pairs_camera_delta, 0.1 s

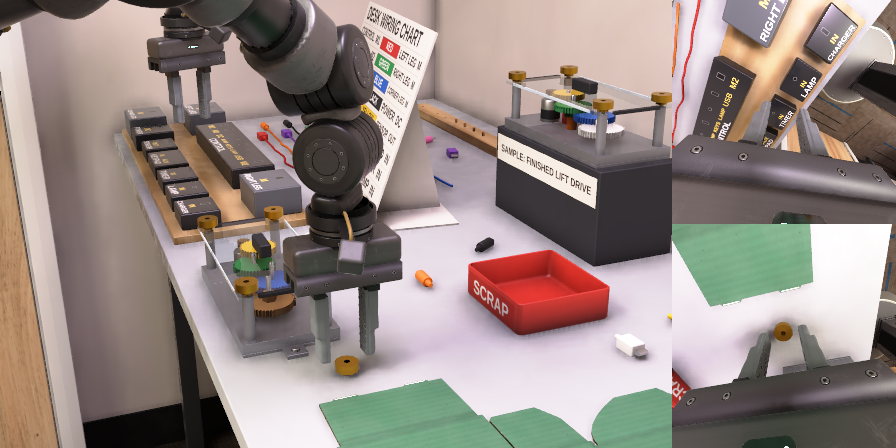R 10 125 925, 3 94 34, -94 14 -30, 38. L -229 -177 1417, 3 94 34, -81 23 -55, 35. Base. Camera 1272, -3 -94 -35

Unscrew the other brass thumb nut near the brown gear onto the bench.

R: position x=-2 y=-24 z=-8 rotation rx=+0.3 ry=+8.3 rz=+3.1 | L: position x=+0 y=+0 z=+0 | base forward=+0 left=+0 turn_left=+0.0
